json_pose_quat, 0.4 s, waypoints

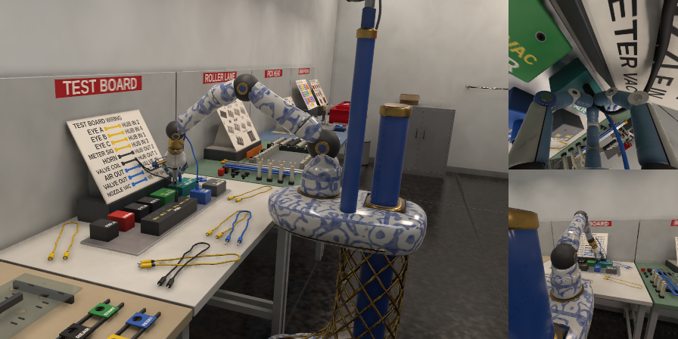R 682 -78 90, 25 -43 -86, 44 -75 50, 4, tips 0 -9 131, 8 4 134, -10 5 133. Base. Camera -202 1513 597, 31 -92 -25, -94 -33 5
{"arm": {"position": [0.682, -0.078, 0.090], "rotation": [0.251, 0.932, 0.252, 0.068], "gripper": 0.004, "thumb": [0.000, -0.009, 0.131], "index": [0.008, 0.004, 0.134], "middle": [-0.010, 0.005, 0.133]}, "base": [0.000, 0.000, 0.000]}

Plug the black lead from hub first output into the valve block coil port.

{"arm": {"position": [0.682, -0.078, 0.088], "rotation": [0.251, 0.932, 0.252, 0.067], "gripper": 0.026, "thumb": [0.000, -0.019, 0.133], "index": [0.021, 0.012, 0.132], "middle": [-0.017, 0.010, 0.132]}}
